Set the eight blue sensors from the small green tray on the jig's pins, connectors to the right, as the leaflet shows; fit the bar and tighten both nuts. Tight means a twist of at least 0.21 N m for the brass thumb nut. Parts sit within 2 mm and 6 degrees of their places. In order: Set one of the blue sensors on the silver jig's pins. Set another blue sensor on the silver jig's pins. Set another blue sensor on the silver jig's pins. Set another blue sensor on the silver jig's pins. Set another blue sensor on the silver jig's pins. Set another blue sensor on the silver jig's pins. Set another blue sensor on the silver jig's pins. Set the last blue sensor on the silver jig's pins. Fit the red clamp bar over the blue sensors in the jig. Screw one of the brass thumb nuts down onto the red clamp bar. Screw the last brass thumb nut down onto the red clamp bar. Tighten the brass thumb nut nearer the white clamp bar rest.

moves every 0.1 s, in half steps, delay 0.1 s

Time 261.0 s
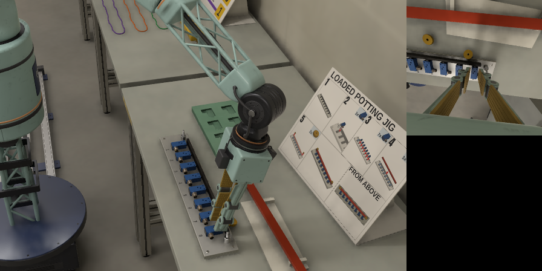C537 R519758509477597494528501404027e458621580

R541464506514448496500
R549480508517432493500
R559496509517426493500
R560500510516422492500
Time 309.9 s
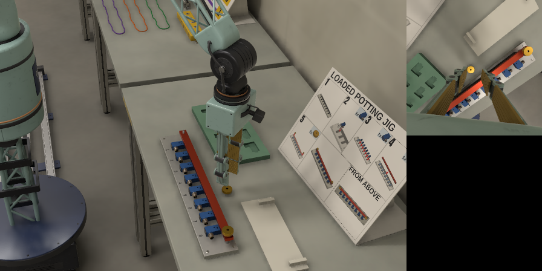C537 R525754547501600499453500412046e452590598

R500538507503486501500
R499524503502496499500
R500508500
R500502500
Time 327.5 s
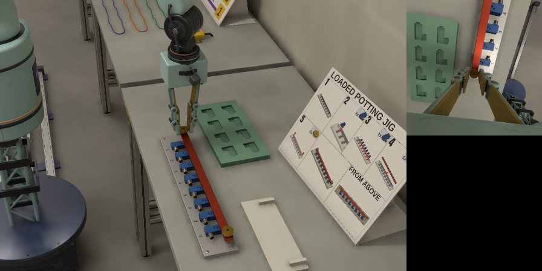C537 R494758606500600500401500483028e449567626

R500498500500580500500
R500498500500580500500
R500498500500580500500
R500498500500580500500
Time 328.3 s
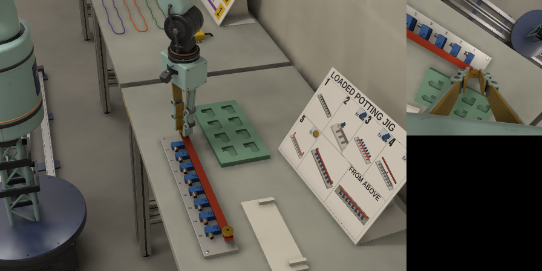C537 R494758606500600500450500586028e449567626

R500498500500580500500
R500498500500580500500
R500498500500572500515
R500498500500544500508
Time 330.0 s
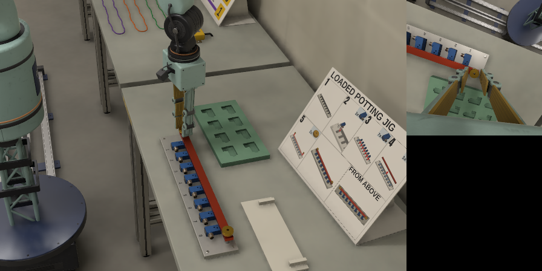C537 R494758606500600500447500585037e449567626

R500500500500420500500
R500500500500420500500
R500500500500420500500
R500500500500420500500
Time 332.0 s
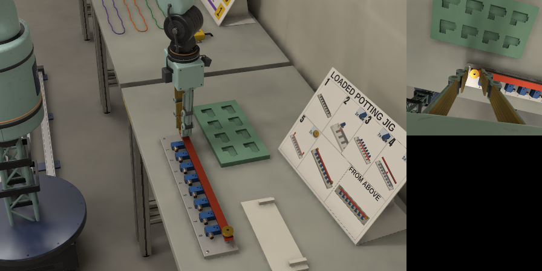C537 R494758606500600500544500410037e449567626

R500500500499420498500
R500500500499420498500
R500500500500420500500
R502500499500420500500
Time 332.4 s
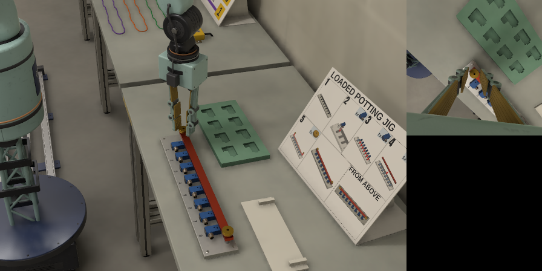C537 R494758606501600500587500451037e449566626

R500500500500420500500
R500498500500420500500
R500500500500420500500
R499500498500420500500
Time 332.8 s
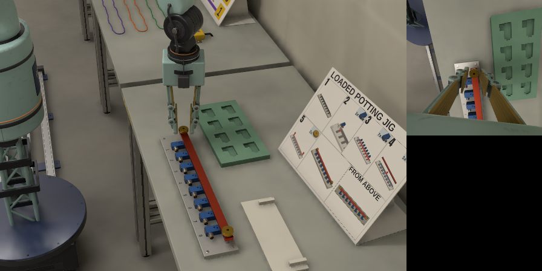C537 R494758606500600500599500517037e449567626

R499500498500418500500
R500500500500418500500
R500500500500420500488
R500500500499438498500
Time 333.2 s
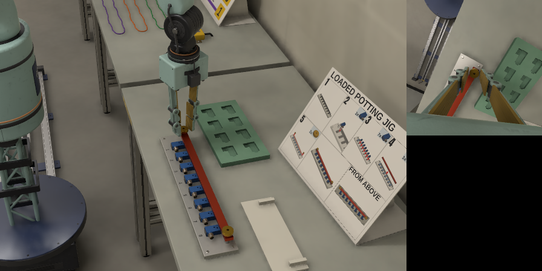C537 R494758606500600500576500565037e449567626

R500500500499466498500
hold
R500500500501506502500
R500500500501530502495
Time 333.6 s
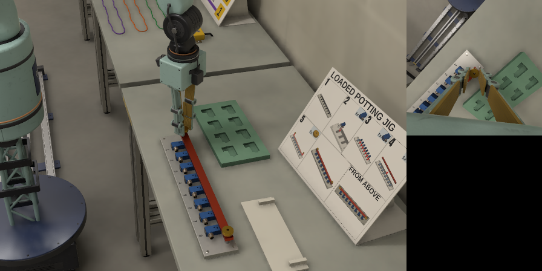C537 R494758606501600500560500580029e449566626

R500500500500560500500
R498500501499578498500
R500500500500582500500
R500500500501582502500
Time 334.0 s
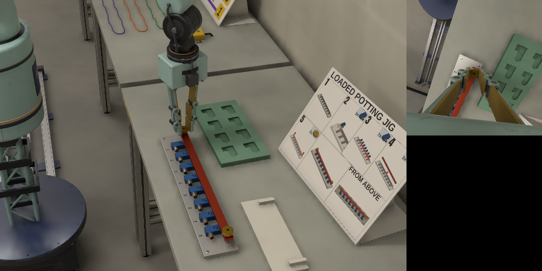C537 R494758606501600499589499546029e449566626

R500500500503582501500
R500500500499582498500
R500500500500582500500
R501500502500582500500
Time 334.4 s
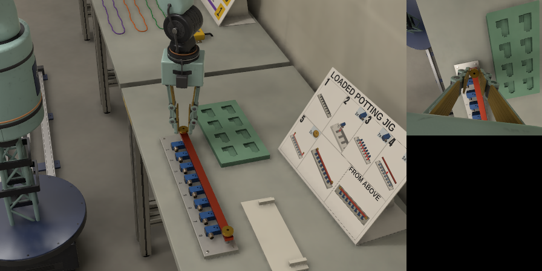C537 R494758605500600499599500486029e449566626

R501500502502582499500
R501500502500584500500
R500500500500582500500
R500500500500582500500
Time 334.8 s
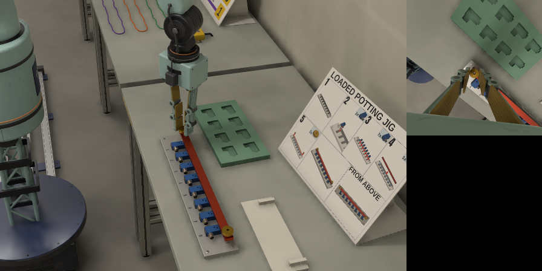C537 R494758606500600499572500431029e449566626

R500500500502582499500
R501500502502582499500
R501500502500582500500
R503500501500582500500
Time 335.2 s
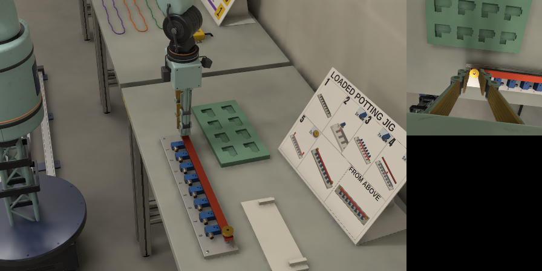C537 R494758606501600500518500402029e449566626

R502500499500582500500
R502500499502582499500
R502500499502582499500
R502500499502582499500
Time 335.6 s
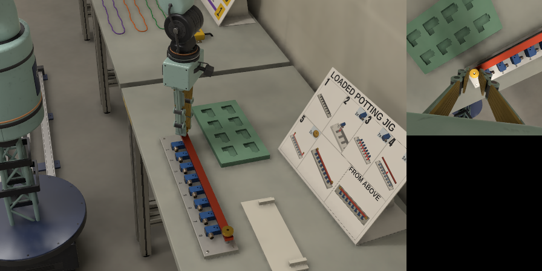C537 R494758606500600500458500409029e449567626

R502500499499582498500
R502500499500582500500
R502500499500582500500
R502500499500582500500
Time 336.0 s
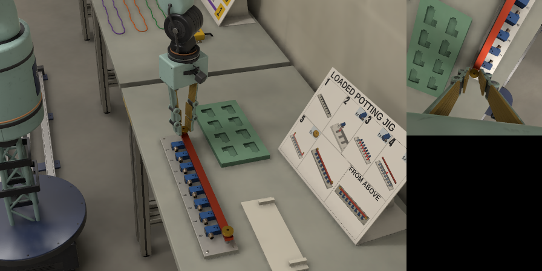C537 R494758606500600500413500451029e449567626

R500500500499582498500
R500500500499582498500
R500498500502582499500
R502498499502582499500
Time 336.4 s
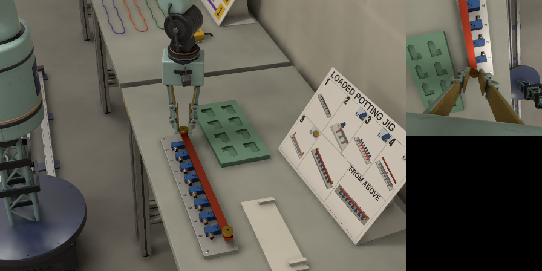C537 R494758606500600499400500510029e449566627

R499498498500582500500
R499498498498582501500
R500498500500582500500
R500498500502584499500
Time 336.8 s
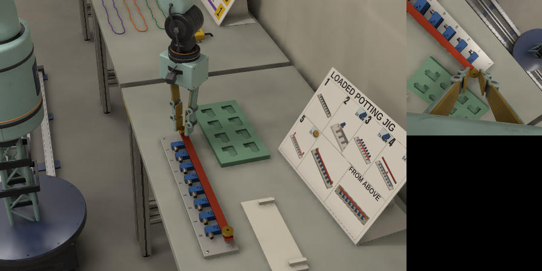C537 R494758606500600500425500566029e449567627

R500498500500584500500
R500498500498584501500
R500498500500582500500
R500498500501582497500
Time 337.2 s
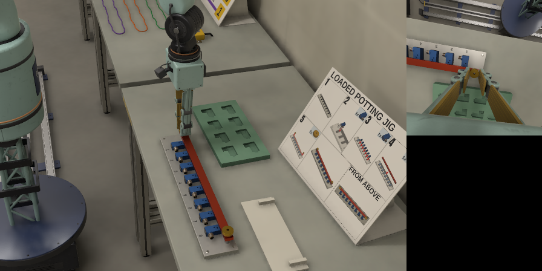C537 R494758606500600500485500599029e449567626

R500498500502574499515
R500498500500548500508
R500498500500520500500
R500500500500506500500
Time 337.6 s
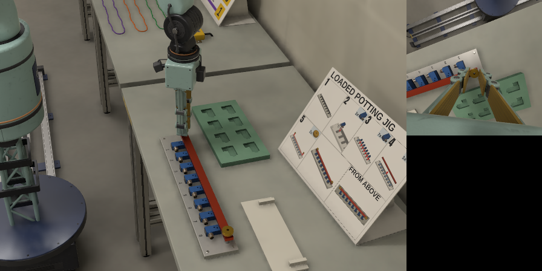C537 R494758606500600500522500598034e449567626

hold
hold
hold
hold
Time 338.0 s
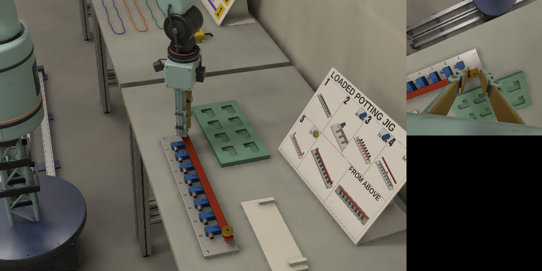C537 R494758606500600500523500597037e449567626

hold
hold
R500500500500466500500
R500500500500432500500
R500498500500418500500
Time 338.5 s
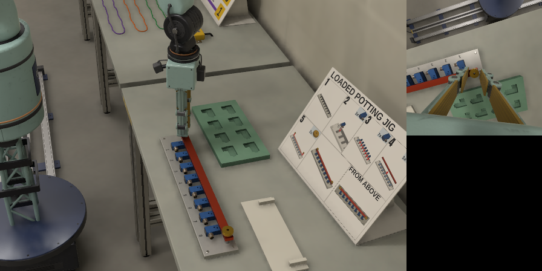C537 R494758606500600500506500600037e449567626

R500500500500418500500
R500500500500420500500
R500500500500420500500
R500500500500420500500
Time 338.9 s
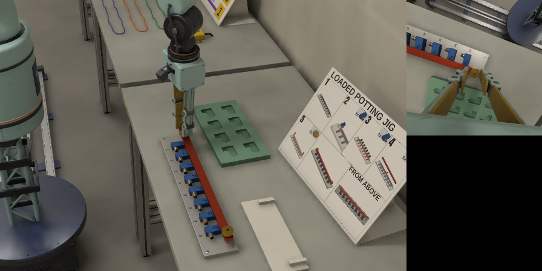C537 R494758606500600500448500585037e449567626

R500500500500420500500
R500500500500420500500
R500500500500420500500
R500500500500418500500
